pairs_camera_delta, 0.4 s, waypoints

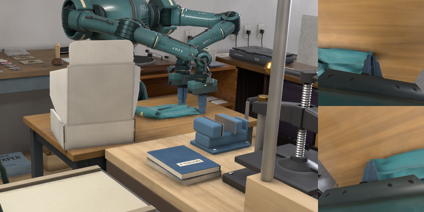R 172 16 1988, 2 96 28, -88 15 -44, 0. L 95 -14 2073, -3 99 11, 93 -1 38, 4. Base. Camera 561, 4 -96 -27

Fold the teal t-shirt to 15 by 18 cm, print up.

R: position x=-3 y=-17 z=-5 rotation rx=+0.7 ry=-1.3 rz=+0.6 grip=+22 | L: grip=+1 | base forward=+0 left=+0 turn_left=+0.0
